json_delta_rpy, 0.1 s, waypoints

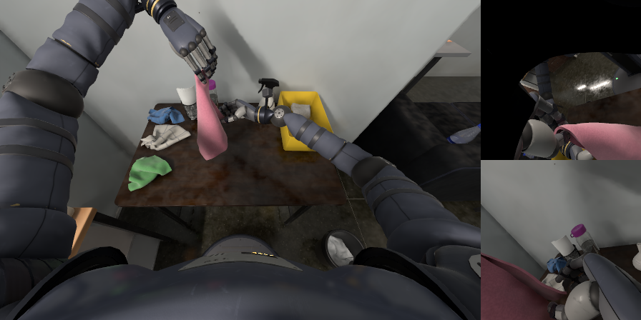R 592 72 873, -26 92 -31, 96 27 0, 32, tips 15 23 125, 21 70 125, 4 70 125, -12 71 122, -27 73 110. L 539 101 1060, 6 -37 -93, 84 52 -16, 0, tips 17 -42 123, 21 -57 125, 4 -55 124, -13 -52 122, -28 -54 109. Base. Head 0 57. Camera 120 0 1300, 54 0 -84, 0 -100 0

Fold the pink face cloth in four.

{"right": {"position": {"x": -0.4, "y": -0.6, "z": -0.3}, "rotation": {"roll": 0.6, "pitch": 0.4, "yaw": -0.3}, "grip": 0.32, "thumb": {"thumb_x": 0.0, "thumb_y": 2.5, "thumb_z": 0.0}, "index": {"index_x": 0.0, "index_y": -2.0, "index_z": 0.0}, "middle": {"middle_x": 0.0, "middle_y": -2.6, "middle_z": 0.0}, "ring": {"ring_x": 0.0, "ring_y": -2.5, "ring_z": 0.0}, "little": {"little_x": 0.0, "little_y": -2.1, "little_z": 0.0}}, "left": {"position": {"x": 0.8, "y": 0.1, "z": 0.0}, "rotation": {"roll": 0.0, "pitch": 0.0, "yaw": 0.2}, "thumb": {"thumb_x": -0.7, "thumb_y": -7.7, "thumb_z": -3.4}, "index": {"index_x": -0.7, "index_y": 8.4, "index_z": -3.1}, "middle": {"middle_x": 0.1, "middle_y": 0.5, "middle_z": -0.7}, "ring": {"ring_x": 0.0, "ring_y": -0.9, "ring_z": 0.0}, "little": {"little_x": 0.1, "little_y": -0.9, "little_z": 0.0}}, "head": {"pan": -0.5, "tilt": -0.2}}
